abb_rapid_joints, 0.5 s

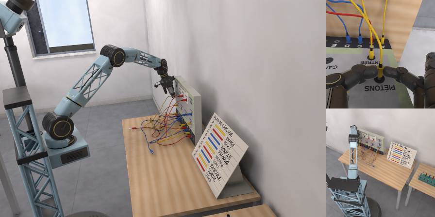R joints -8 47 15 69 -22 48 -43, 945 236 212, 34 0 -94, 29 95 11, 7, tips 0 -17 159, 30 103 174, 0 14 162, -30 96 176. Torso joints 471. Base. Camera -82 -1439 888, 45 81 -37, 86 -51 -7
MoveAbsJ [-8.1,46.9,15.3,68.5,-22.2,48.4,-42.6], vmax, fine, tool0;
g_MoveTo 7.3;
Set_thumb [0.0,-16.6,158.5];
Set_index [30.3,102.6,173.8];
Set_middle [0.0,14.0,161.6];
Set_ring [-30.3,96.2,176.2];
Set_torso [470.9];
Set_base [0.0,0.0,0.0];

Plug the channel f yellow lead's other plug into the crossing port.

MoveAbsJ [-9.7,45.4,13.5,71.7,-23.4,45.6,-38.9], vmax, fine, tool0;
g_MoveTo 3.6;
Set_thumb [0.0,-13.4,157.6];
Set_index [30.3,122.1,159.6];
Set_middle [0.0,11.0,160.2];
Set_ring [-30.3,124.8,156.9];
Set_base [0.1,0.0,0.0];
